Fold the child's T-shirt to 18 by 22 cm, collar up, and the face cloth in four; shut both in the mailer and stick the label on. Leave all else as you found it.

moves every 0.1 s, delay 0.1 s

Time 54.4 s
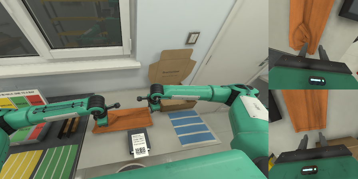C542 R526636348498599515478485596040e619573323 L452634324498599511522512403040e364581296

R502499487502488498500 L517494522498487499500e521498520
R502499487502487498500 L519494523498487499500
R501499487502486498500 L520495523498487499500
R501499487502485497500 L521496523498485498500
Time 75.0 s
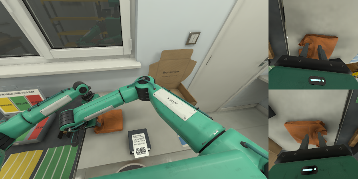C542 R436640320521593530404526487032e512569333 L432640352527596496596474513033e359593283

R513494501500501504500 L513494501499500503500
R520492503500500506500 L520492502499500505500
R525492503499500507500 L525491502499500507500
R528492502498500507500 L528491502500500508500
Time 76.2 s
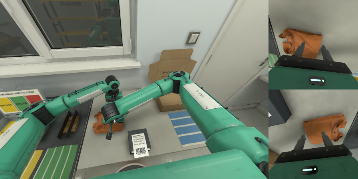C542 R468636324490596527401493487059e558570344 L464636355494599491599507513060e389590311

R525506501499500507500 L524505502500500507500e531491517
R516505500499500505500 L516504500499500504500
L506501500500500502500
hold
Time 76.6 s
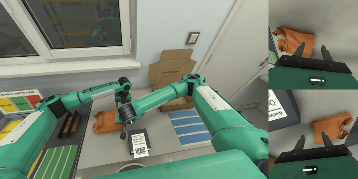C542 R478639325480595525402482487059e575573342 L474639356483598490598518513060e401586318

hold
hold
hold
R497504499500500499485 L497503499500500498485
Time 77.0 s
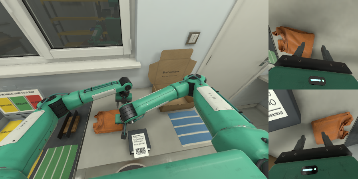C542 R478639325480595525402482487059e576573342 L474639356483598491597518513060e402586318

R493508498500500497500 L493508499500500497500
R490512498500500496500 L490512499500500496500
R490514498499500496500 L490514499501500496500
R493515499499500497500 L492516499501500496500
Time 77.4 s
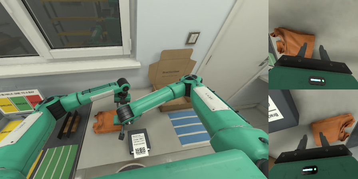C542 R476643325483595525402486487044e571574343 L471642356487599491598514513045e398588316

R495515499500500497500 L495516500
R497515500 L496516500500500499500
R497514499 L498515499
R498512499 L498513499
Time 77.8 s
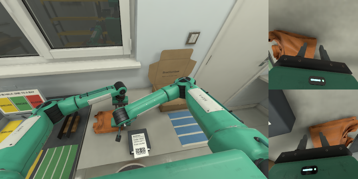C542 R473649325487596524401490487044e566578343 L469650357491599491599511513045e395592313

R499509500 L499510499
R500505500 L500505499
hold
hold
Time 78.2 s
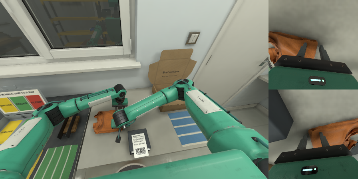C542 R472654325487596524401490487044e565581342 L468654356491599491599510513045e395594312

hold
R500500499 L500500499
R500501500 L500501499
R500502500 L500502499
R500502500 L500502499
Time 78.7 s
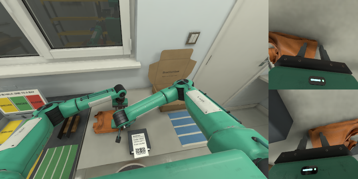C542 R472654325487596524401490487044e565581342 L468655356491599491599510513045e395594312

R500502499 L500502499
R500502499 L500502499
R500501500
R500501500 L500501499
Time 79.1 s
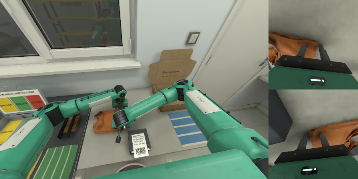C542 R472655325487596524401490487044e565581342 L468656357491599491599511513045e395595312

R500501500 L500501499
R500501500 L500502499
R500501500
hold
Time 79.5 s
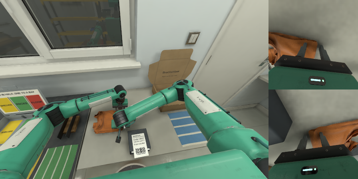C542 R472656326487596524401490487044e565582342 L468656357490599491599511513045e395595312

R500501500500500500489 L500501499500500499488
hold
R501501500
L500502499
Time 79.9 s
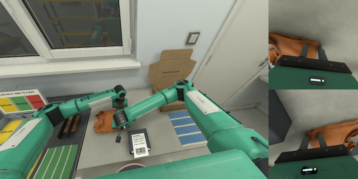C542 R472656326486596524401489487034e565582342 L468656357491599491599510513033e395595312

R501502500500500499490 L500502499500500500490
hold
R501502500500500500497 L501502499500500500497
hold
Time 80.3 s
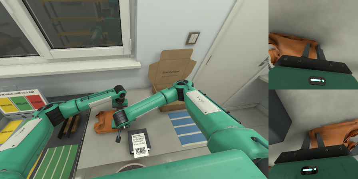C542 R472656326486596524401489487022e565582342 L468656357491599491599510513022e395595312

hold
L500502498
R501502500501500499490 L500502498500500499490
hold
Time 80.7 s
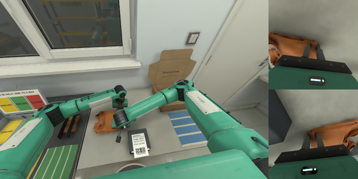C542 R472656326486596524401489487014e566582342 L468656357491599492599510513014e395595312

R501502499500500499496 L500503499500500500496
hold
R501502500500500500494 L499502499500500500494
R501502500500500500494 L499502499500500500494
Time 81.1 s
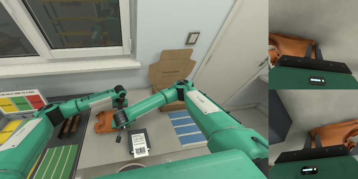C542 R472656326486596524401489487009e565582342 L468656357491599492599510513007e395595312

R500503500500500499495
R500502499
hold
hold
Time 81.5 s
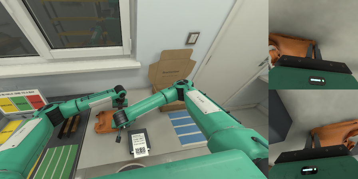C542 R472655326487596524401490487007e565581342 L468656357491599492599510513007e395595312

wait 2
R499500499 L498499498
R497497499 L496496498
R495495499 L494494498501500499500
R495493498 L493491498
R494490497 L493489498
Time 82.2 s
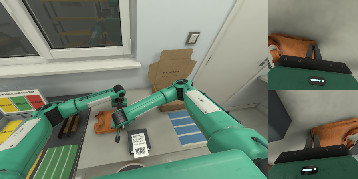C542 R471654326487596524401490487007e564581342 L467654356491599492599510513007e393594311

R494488498501500499500 L494488498
R493487498 L493487499501500500500
R493487498 L493486499
R492486498 L493485498501500499500
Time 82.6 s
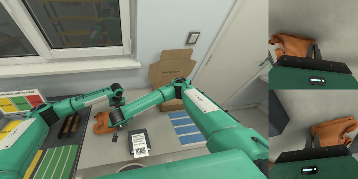C542 R469650325488596525401491487007e561578343 L464650356492599493599509513007e390592311

R493485498501501499500 L492484498501500499500
R492483498 L491483498
R491482499 L491482499501500500500
R491482499500500499500 L492480499501500499500
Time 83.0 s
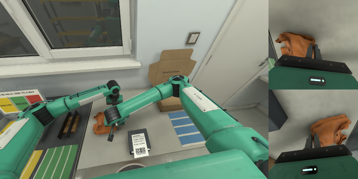C542 R465643324489596526401492487007e556575344 L460643355493600494599508513007e386589309

R491480499 L491480499
R489478499501500499500 L489479499
R488477499 L488477499500500499500e489486498
R487476499 L487475499
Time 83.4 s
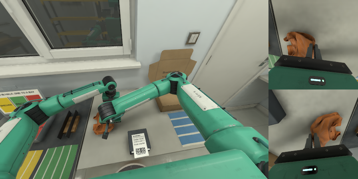C542 R460635324490596526401494487007e552570344 L456635355494600495599507513007e382586308

R487475499500500499500 L486474498
R486473499 L486473499500500499500
R486472499 L487473499
R488472499501500499500 L489472499e489476498
